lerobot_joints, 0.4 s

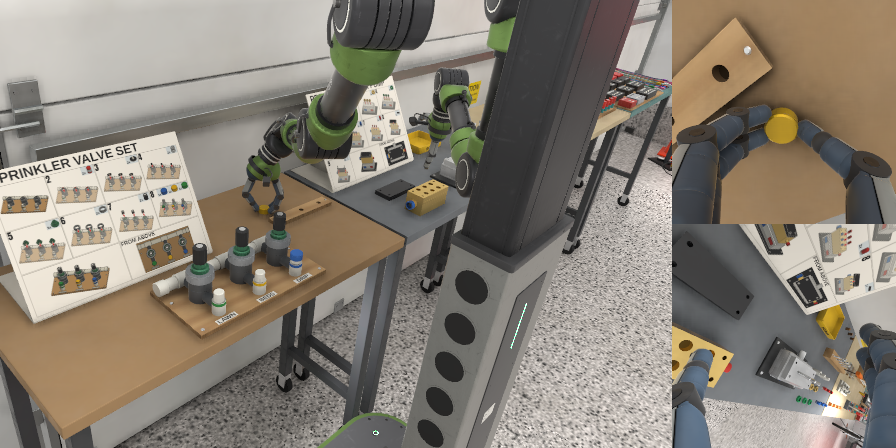R joints 41 -10 125 0 -110 0, 388 -486 186, 53 -46 -71, 53 -47 70, 126, tips 0 -75 146, 12 74 147, -12 74 147. L joints -33 34 42 -39 -74 -87, 593 -40 19, -2 -3 -100, 65 75 -4, 22, tips 0 19 145, 12 -19 147, -12 -20 146. Torso joints 768. Camera -433 893 792, 55 -67 -50, -73 -67 11
{"right_j1.pos": 40.8, "right_j2.pos": -10.2, "right_j3.pos": 125.3, "right_j4.pos": 0.2, "right_j5.pos": -110.1, "right_j6.pos": 0.2, "right_grip.pos": 100, "right_thumb_x.pos": 0.0, "right_thumb_y.pos": -74.9, "right_thumb_z.pos": 145.6, "right_index_x.pos": 11.5, "right_index_y.pos": 73.7, "right_index_z.pos": 146.7, "right_middle_x.pos": -11.5, "right_middle_y.pos": 73.7, "right_middle_z.pos": 146.7, "left_j1.pos": -33.2, "left_j2.pos": 33.7, "left_j3.pos": 41.6, "left_j4.pos": -39.4, "left_j5.pos": -73.6, "left_j6.pos": -86.7, "left_grip.pos": 17, "left_thumb_x.pos": 0.0, "left_thumb_y.pos": 19.1, "left_thumb_z.pos": 145.0, "left_index_x.pos": 11.5, "left_index_y.pos": -19.4, "left_index_z.pos": 146.6, "left_middle_x.pos": -11.5, "left_middle_y.pos": -19.8, "left_middle_z.pos": 146.3, "t1.pos": 768.2}

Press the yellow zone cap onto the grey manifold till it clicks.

{"right_j1.pos": 40.8, "right_j2.pos": -10.3, "right_j3.pos": 125.3, "right_j4.pos": 0.2, "right_j5.pos": -110.1, "right_j6.pos": 0.2, "right_grip.pos": 100, "right_thumb_x.pos": 0.0, "right_thumb_y.pos": -74.8, "right_thumb_z.pos": 145.6, "right_index_x.pos": 11.5, "right_index_y.pos": 73.6, "right_index_z.pos": 146.8, "right_middle_x.pos": -11.5, "right_middle_y.pos": 73.6, "right_middle_z.pos": 146.8, "left_j1.pos": -32.9, "left_j2.pos": 27.7, "left_j3.pos": 58.5, "left_j4.pos": -38.0, "left_j5.pos": -82.2, "left_j6.pos": -93.5, "left_grip.pos": 5, "left_thumb_x.pos": 0.0, "left_thumb_y.pos": 12.4, "left_thumb_z.pos": 143.0, "left_index_x.pos": 11.5, "left_index_y.pos": -12.5, "left_index_z.pos": 144.6, "left_middle_x.pos": -11.5, "left_middle_y.pos": -14.2, "left_middle_z.pos": 144.6, "t1.pos": 768.2}
